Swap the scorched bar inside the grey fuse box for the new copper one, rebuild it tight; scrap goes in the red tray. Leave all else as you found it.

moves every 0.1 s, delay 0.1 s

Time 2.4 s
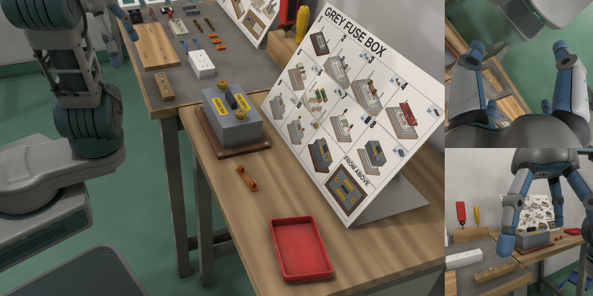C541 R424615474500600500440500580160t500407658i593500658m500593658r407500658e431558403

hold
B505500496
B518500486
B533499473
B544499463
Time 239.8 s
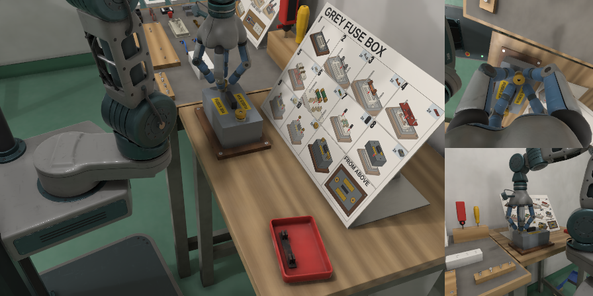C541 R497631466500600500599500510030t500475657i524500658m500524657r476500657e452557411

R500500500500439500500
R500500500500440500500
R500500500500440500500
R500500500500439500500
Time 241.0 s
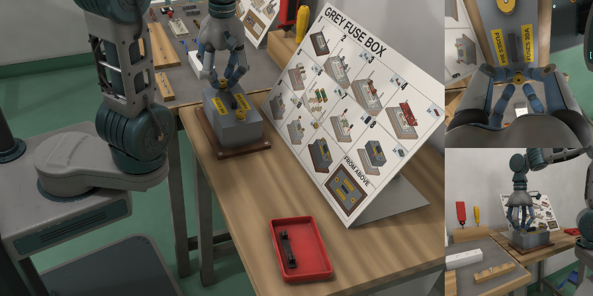C541 R497631466500600500407500537030t500475657i524500658m500524658r475500657e456556408

R500503500500439500500
R500504500501439500500
R500504500501443500500
R500503500500464500500
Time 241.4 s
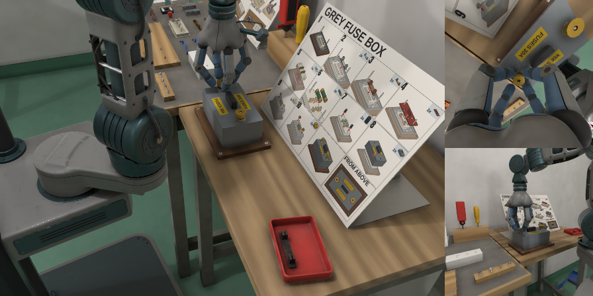C541 R497632466500600500408500461030t500475657i524500658m500524658r475500657e457556408

R500501500500486500500
R500500500
hold
hold
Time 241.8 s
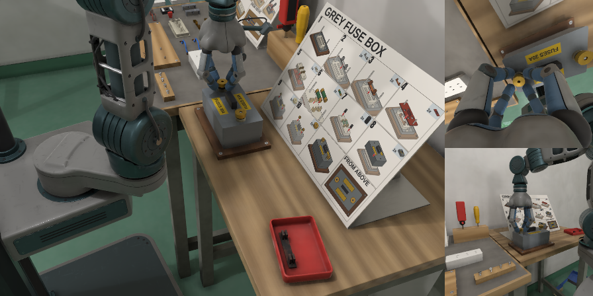C541 R497633466500600500425500434030t500475657i524500658m500524658r475500657e457556408

R500500500500501500500t500505500i495500500m500495500r504500500
R500501500500503500500
R500501500500512500500r504500500
R500500500500524500500t500502499i496500498m500496498r503500499
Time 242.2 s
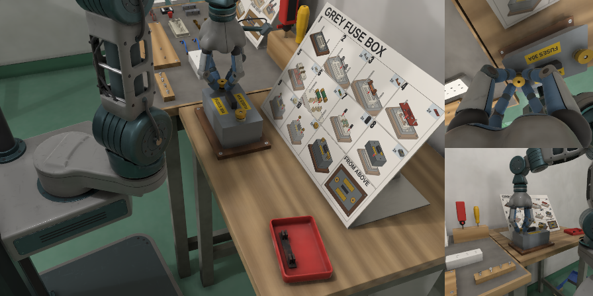C541 R497633466500600500423500437024t500479658i521500658m500521658r478500657e457556408

R500500500500539500500t500506496i489500494m500489494r509500495
R500500500500552500500t500510494i483500491m500484491r515500492
R500500500500558500500m500484492
R500500500500559500500m500485492r514500493e501500500
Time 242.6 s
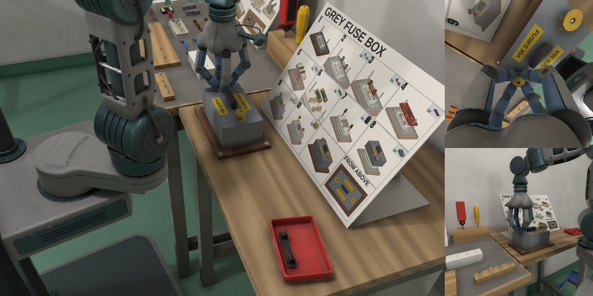C541 R497633466500600500400500493019t500481656i518500656m500519656r480500656e456556408

R500499500499559500500
R500499500500560500500i485500492
R500499500500560500500
R500499500500559500500
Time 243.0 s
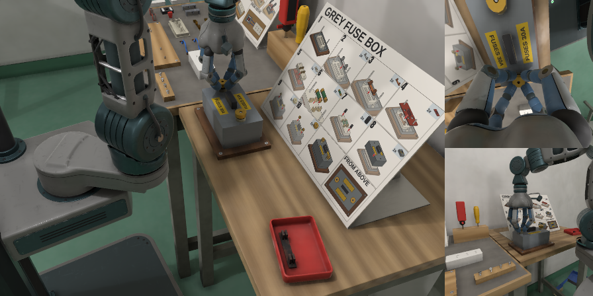C541 R497633466500600500438500579019t500481656i518500656m500519656r480500656e456556408

R500499500500559500500
R500499500500560500500
R500499500500560500500
R500499500500559500500
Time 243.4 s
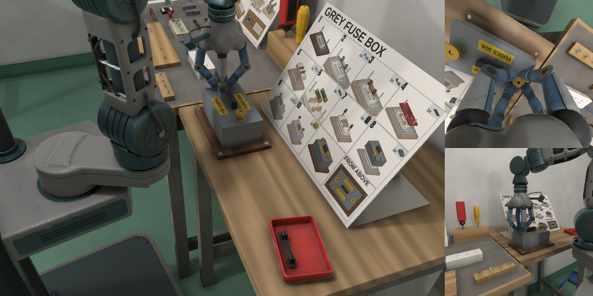C541 R497633466500600500520500598019t500481656i518500656m500519656r480500656e454556409

R500500499500559500500
R500500499500560501500e499500502
R500499499500560501500
R500499499500559500500
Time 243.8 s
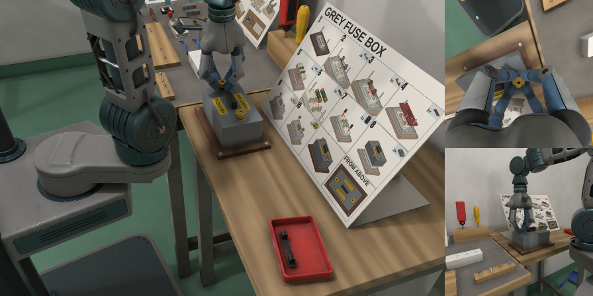C541 R497633466500600500582500557019t500481656i518500656m500519656r481500656e453556410

R500500499499559500500
R500499499500559500500
R500499499500559500500
R500499499500560500500
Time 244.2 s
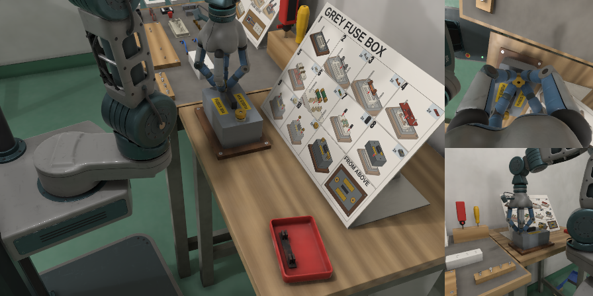C541 R498633466500600500597500475019t500481656i518500656m500519656r481500656e451557412

R499499499500560500500
R499499499500559500500e494501505
R499500499500559500500
R499500500500559500500
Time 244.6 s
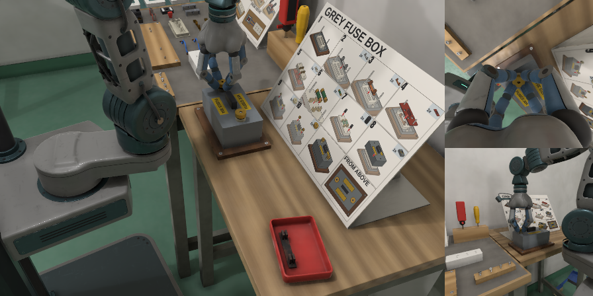C541 R498634466500600500534500406019t500481656i518500656m500519656r481500656e447557415

R499499500500559500500
R499499500499555500500
R499500500499536500500
hold
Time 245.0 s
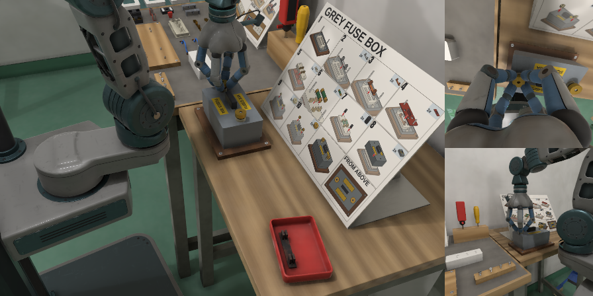C541 R498634466500600500462500407019t500481656i518500656m500519656r481500656e444558419

hold
hold
R499496500500495500500t500504498i492500496m500492496r507500496
R499494500501488500500t500499500i499500500m500499500r499500500
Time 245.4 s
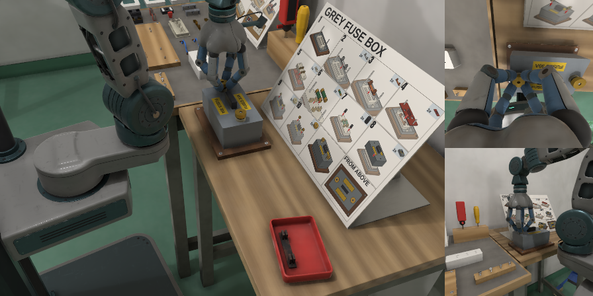C541 R497634466500600500461500408019t500481656i518500656m500519656r481500656e444558419

R500493500501469500500t500498500i502500500m500502500r498500500e506500491
R500492500500450500500e510499488
R500496500500441500500
R500499500500439500500
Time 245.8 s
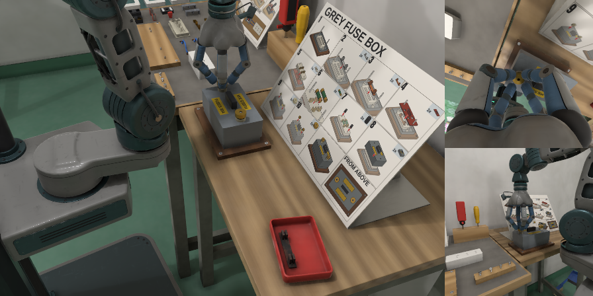C541 R498631466500600500512500401023t500479656i520500657m500520656r479500656e446558416

R500500500500439500500t500499501i503500501m500503501r499500501
R500500500500439500500t500498501r498500501
R500500500500439500500t500497501i503500501m500503501r497500501
R500500500500440500500
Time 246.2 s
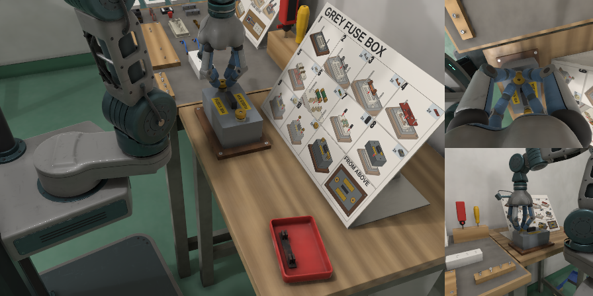C541 R497631466500600500585500447026t500477657i522500657m500523657r478500657e449557413

R500500500500440501500i502500500m500502500
R500500500500439501500
R500500500500439500500m500501500
R500500500500439500500
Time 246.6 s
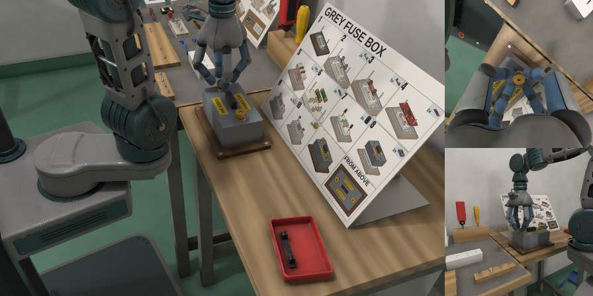C541 R497631466500600500591500542030t500476657i524500657m500525657r476500657e452557410

R500500500500439500500
R500500500500440500500
R500500500500440500500
R500500500500439500500
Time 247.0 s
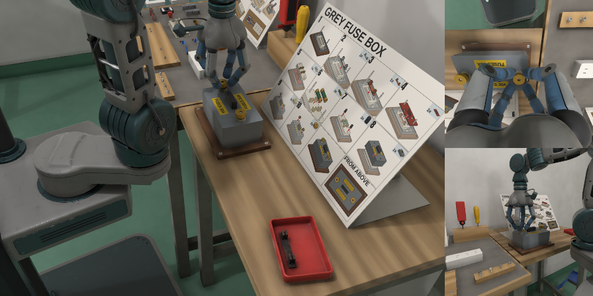C541 R497631466500600500525500597030t500476657i525500657m500525657r476500657e454556409

R500500500500439500500
R500500500500440500500
R500500500500440500500
R500499500500439500500
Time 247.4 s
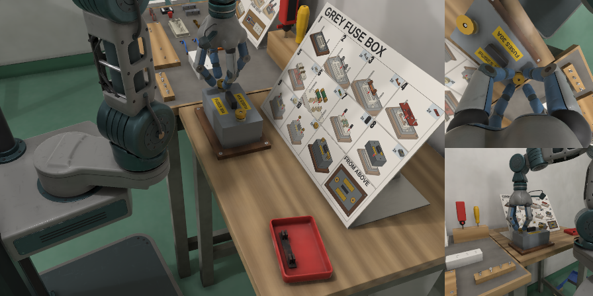C541 R497631466500600500450500587030t500476657i525500657m500525657r476500657e455556409

R500500500500439500500
R500500500500439500500
R500501500501439500500
R500503500501440500500
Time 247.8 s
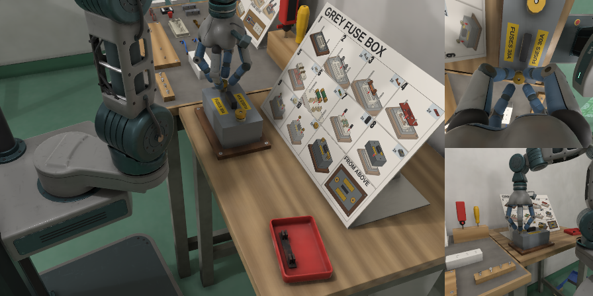C541 R497631466500600500401500516030t500476657i525500657m500525657r476500657e456556408

R500505500500440499500
R500505500500443499500
R500503500500464500500
R500502500500486500500
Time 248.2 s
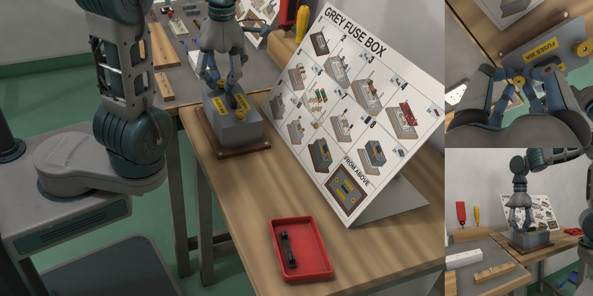C541 R497633466500600500423500436030t500476657i525500657m500525657r476500657e457556408

hold
hold
hold
R500500500500501500500t500504500i495500500m500496500r504500500
R500500500500503500500
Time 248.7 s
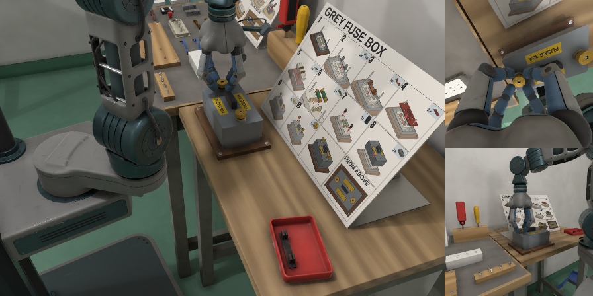C541 R497633466500600500425500434030t500476657i525500657m500525657r476500657e457556408

R500500500500512500500m500496500
R500500500500524500500t500502499i496500498m500496498r504500498
R500500500500540500500t500505497i490500495m500491496r509500496
R500500500500552500500t500509495i484500491m500485492r515500492
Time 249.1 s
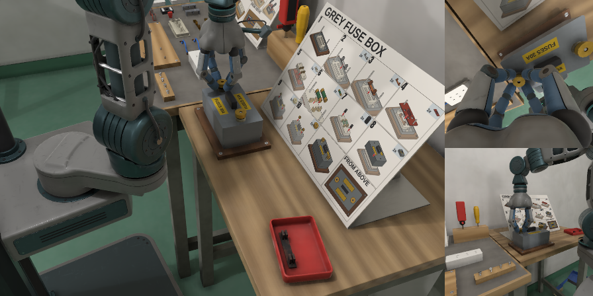C541 R497633466500600500411500455022t500479657i520500657m500520657r479500657e457556408

R500500500500558500500t500510495i484500492m500485492r516500492e501500499
R500500500500559500500t500509496
R500499500500559500500m500486493r514500493
R500499500500559500500
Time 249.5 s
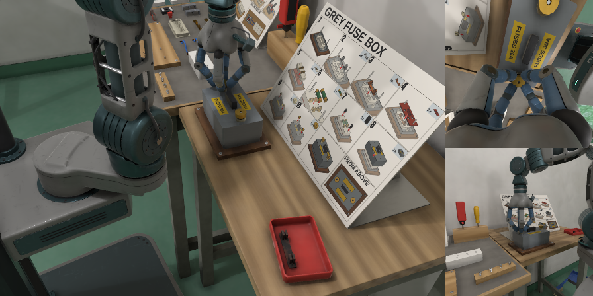C541 R497634466500600500403500526019t500481656i519500656m500519656r481500656e457556408

R500499500500560500500
R500499500500560500500
R500499500500559500500
R500499500500559500500
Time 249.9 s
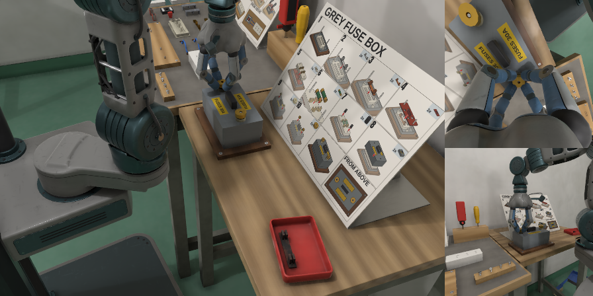C541 R497634466500600500467500594019t500481656i519500656m500519656r481500656e455556409

R500499500500559500500
R500499500500560500500
R500499499500560500500
R500499499500559500500e498500501
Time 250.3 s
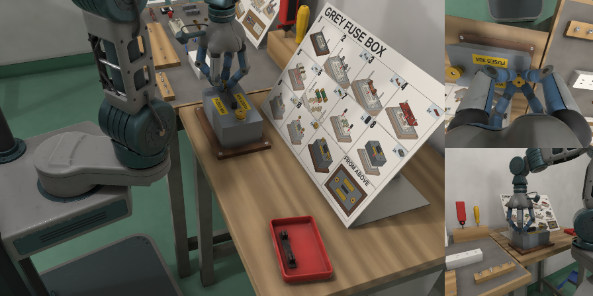C541 R497634466500600500551500586019t500481656i519500656m500519656r481500656e454557410

R500499500500559500500
R500499500500559500500
R500499500500559500500
R500499499501559500500
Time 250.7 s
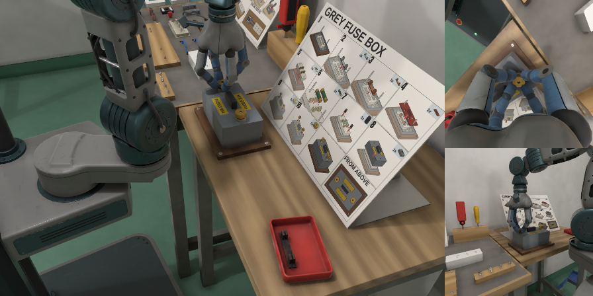C541 R497634466500600499598500518019t500481656i519500656m500519656r481500656e452557411

R500499500501560500500
R500499500500560500500
R500499500500559500500e495501504
R500500500500559500500
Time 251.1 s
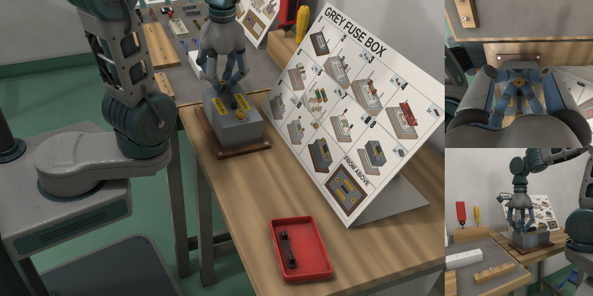C541 R498634466500600500583500445019t500481656i519500656m500519656r481500656e450557413

R500499500500559500500
R500499500500560500500
R500499500500560500500
R500499500500555500500
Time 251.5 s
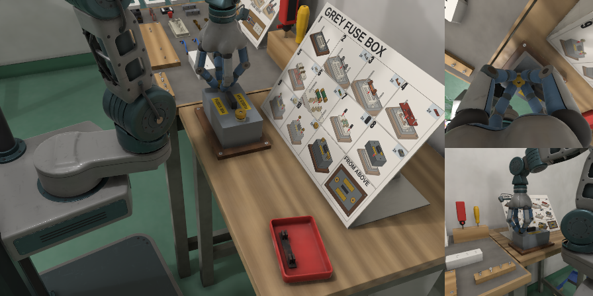C541 R498634466500600501501501400019t500481656i519500656m500519656r481500656e446558417

R500499500499535500500e496500504
hold
R500499500500502500500
hold
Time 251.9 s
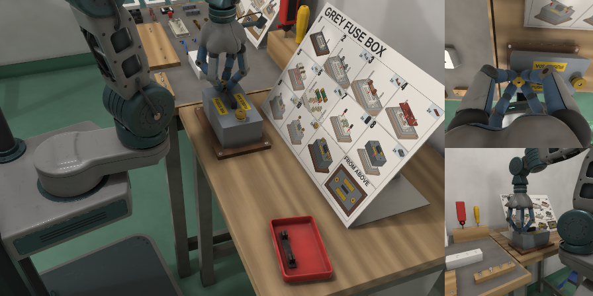C541 R497634466500600500460500408019t500481656i519500656m500519656r481500656e445558418

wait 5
R500498500
Rt500508496i485499492r515499492
hold
hold
R500496500500496500500t500504498i493499497m500493497r508499497
R500493500500489500500t500500501i500500501m500501500r499500500
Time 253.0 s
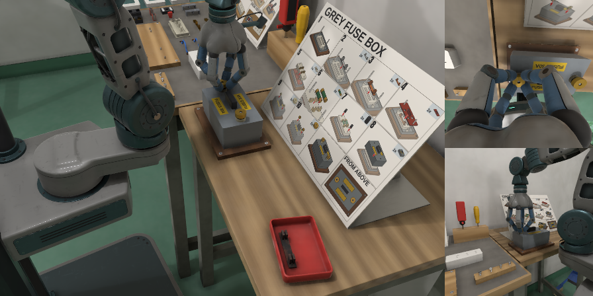C541 R497634466500600500460500408019t500481656i519500656m500519656r481500656e445558418

R500491500500470500500t500498500i502500500m500502500r498500500
R500491500500451500500
R500497500500441500500
R500500500500439500500t500498500i503500500m500502500r498500500
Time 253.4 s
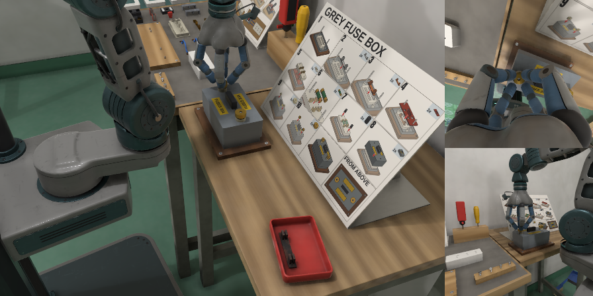C541 R498631466500600500500500400022t500479656i520500657m500520656r479500656e446557416

R500500499500439500500t500498501i503500501m500503501r497500501
R500500499500440500500t500497501i503500501
R500500500500440500500t500498501m500502501
R500500500500439500500m500502501e509498492
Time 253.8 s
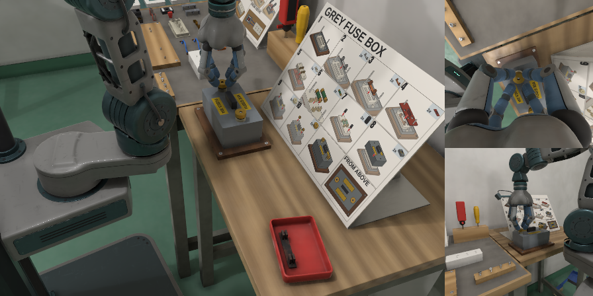C541 R498631466500600500584500446027t500477657i523500657m500523657r477500657e450557412

R500500500500439501500r499500501
R500500499500439501500i501500500
R500500500500440500500
R500500500500440500500
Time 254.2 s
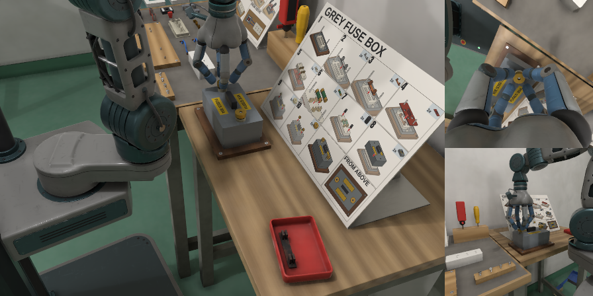C541 R497631466500600500598500521029t500476657i524500657m500524657r476500658e452556410

R500500500500439500500
R500500500500439500500
R500500500500440500500
R500500500500440500500
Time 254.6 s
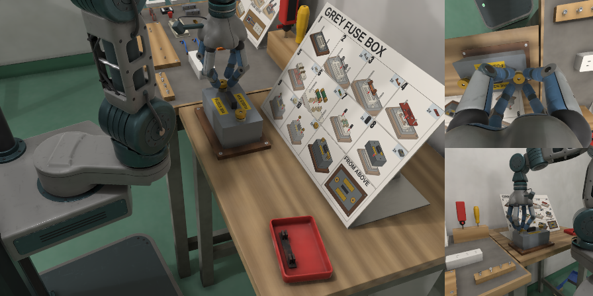C541 R497631466500600500536500593029t500476657i524500657m500524657r476500658e454556409

R500500500500439500500
R500499500500439500500
R500499500500439500500
R500500500500440500500
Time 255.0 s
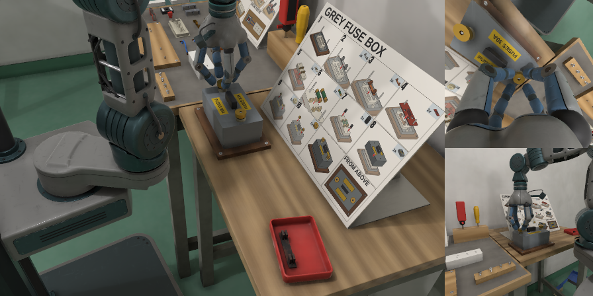C541 R497631466500600500451500587029t500476657i524500657m500524657r476500658e456556408

R500500500500440500500
R500500500500439500500
R500502500500439500500
R500504500501439499500
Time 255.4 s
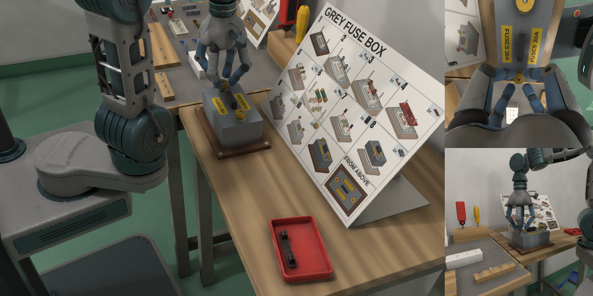C541 R497631466500600500401500517029t500476657i524500657m500524657r476500658e457556408

R500505500501439499500
R500505500500444500500
R500504500500464500500
R500502500500486500500
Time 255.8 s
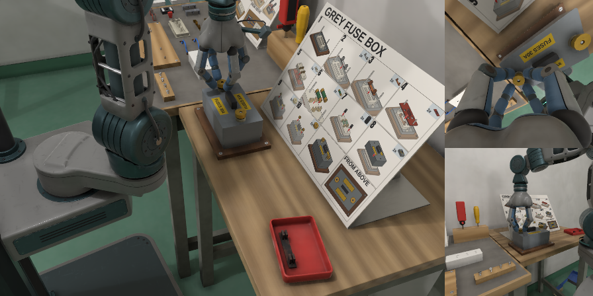C541 R497633466500600500417500445029t500476657i524500657m500524657r476500658e457556407

hold
hold
hold
hold
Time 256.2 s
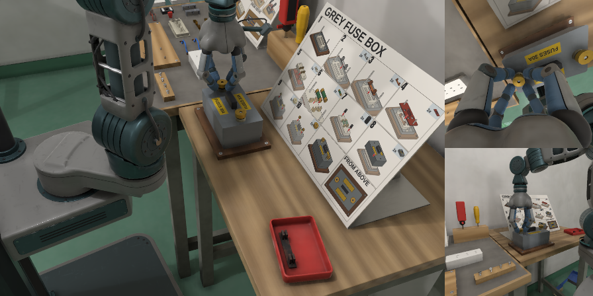C541 R497633466500600500424500435029t500476657i524500657m500524657r476500658e457556407

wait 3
R500501500t500504500i495500500m500495500r505500499
R500501500500503500500
R500501500500512500500r504500500
R500500500500524500500t500502499i496500498m500496498r505500498
R500500500500539500500t500505497i491500495m500490495r511500495
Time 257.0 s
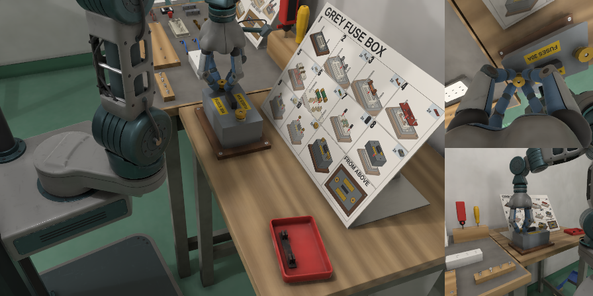C541 R497633466500600500417500444023t500479657i521500658m500521658r479500658e457556408

R500500500500552500500t500509495i485500492m500484491r517500491
R500500500500558500500t500509495i485500492m500484491r517500491
R500499500500559500500m500485492e501501499
R500499500500559500500
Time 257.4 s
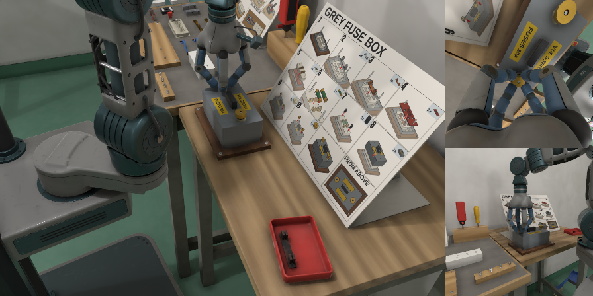C541 R497634466500600500400500505019t500481656i519500656m500519656r481500656e456556408

R501499499500559500500
R501499500500560500500
R500499499500560500500
R500499499500559500500
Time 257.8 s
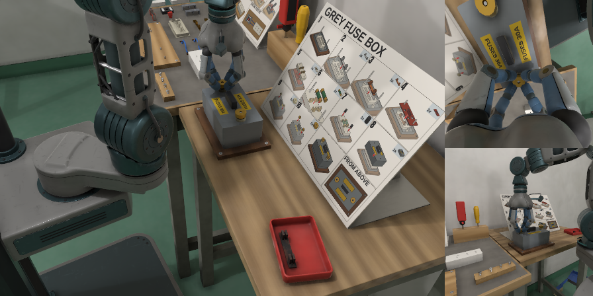C541 R497634466500600500448500585019t500481655i519500656m500519656r481500656e456556408

R501499500500559500500
R501499500500559501500
R500499500500559501500
R500499499500559500500
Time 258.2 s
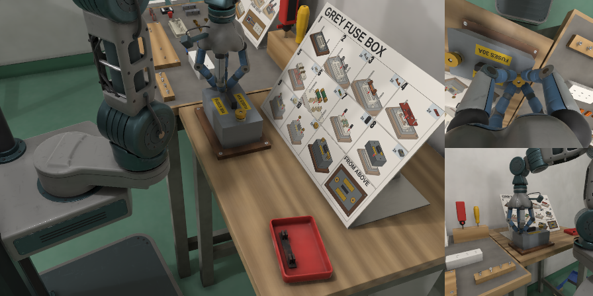C541 R497634466500600500531500595019t500481655i519500656m500519656r481500656e455556409

R500499499500560500500
R500499499500560500500e498500501
R500499499500559500500
R500499499500559500500
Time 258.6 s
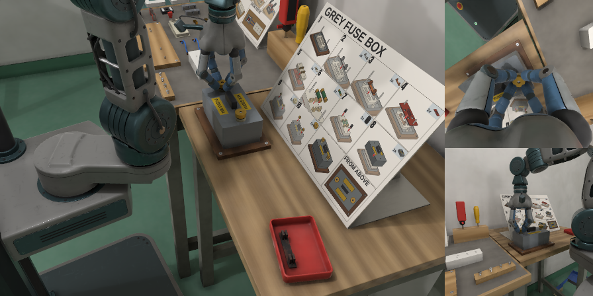C541 R497634466500600500588500548019t500481655i519500656m500519656r481500656e453557410

R500499500500559500500
R500499500500559500500
R500499500500559500500
R500499500500559500500
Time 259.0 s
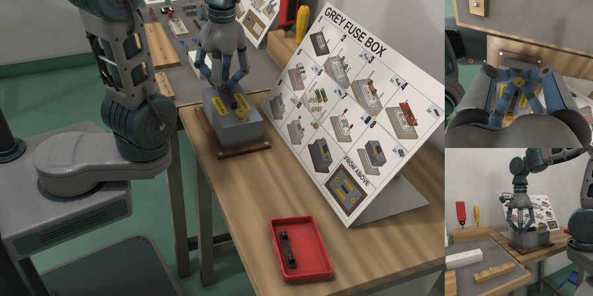C541 R498634466500600500594500465019t500481655i519500656m500519656r481500656e451557412

R500499499500559500500e495501504
R500499499500559500500
R500499499500559500500
R500499500500560500500
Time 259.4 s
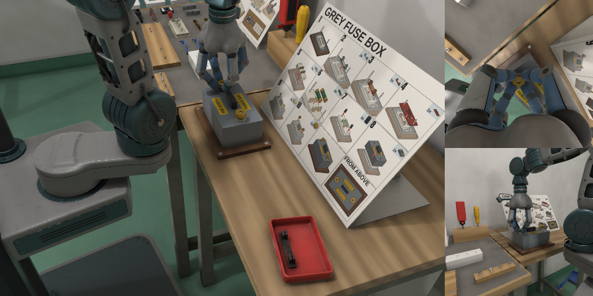C541 R498634466500600500524500403019t500481655i519500656m500519656r481500656e448557415

R500499500500556500500
R500499500500535500500
R500499500500513500500
hold
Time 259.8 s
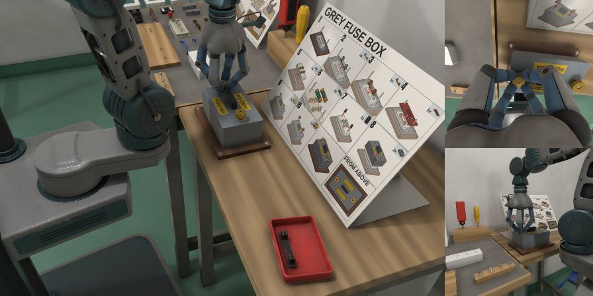C541 R497634466500600500463500407019t500481655i519500656m500519656r481500656e445558417

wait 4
R501498500
hold
hold
R500495500500496499500t500504499i493499497m500493497r508499496
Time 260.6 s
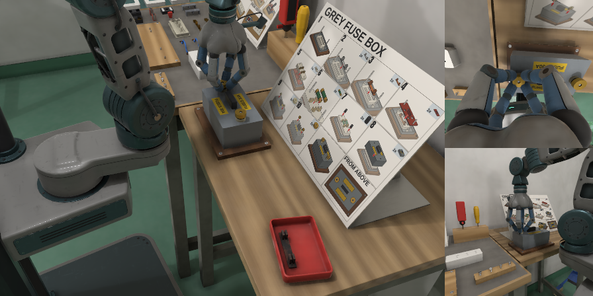C541 R497634466499600500461500408019t500481655i519500656m500519656r481500656e445558418

R500492500500489499500t500499500i501500500m500501500r501500500
R500490500500470500500t500498500i502500500m500502500r498500500e506499492
R500491500500451500500
R501497499500441500500t500499500i502500500m500502500r497500500
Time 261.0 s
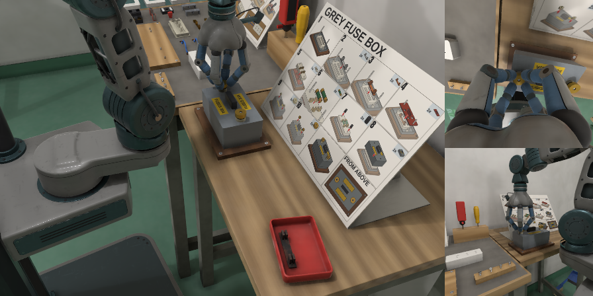C541 R497631466500600500491500400021t500480656i520500656m500520656r480500656e447557415

R500500500500439500500t500498501i503500501m500503501r497500501
R500500500500439500500t500498501i503500501m500503501r497500501
R500501500500440500500t500497502i503500501m500503501
R500500500500440500500t500498501
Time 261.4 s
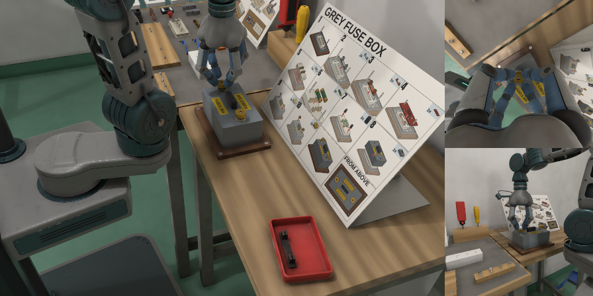C541 R498631466500600500563500422026t500478656i522500657m500522657r478500657e449557413

R500500499500439500500r499500500
R500500499499439500500r499500500
R500500500499439500500
R500500500500440500500
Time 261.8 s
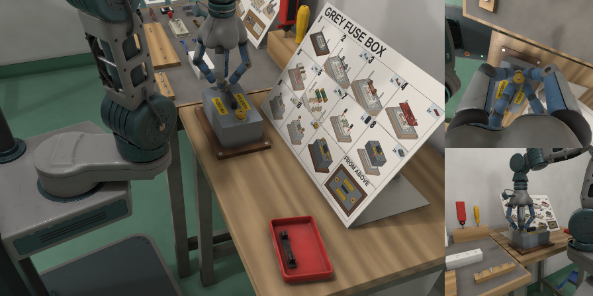C541 R498631466501600500599500510029t500476657i524500657m500524657r476500657e452557410

R500500500500440501500
R500500500500439500500
R500500500500439500500
R500499500500439500500
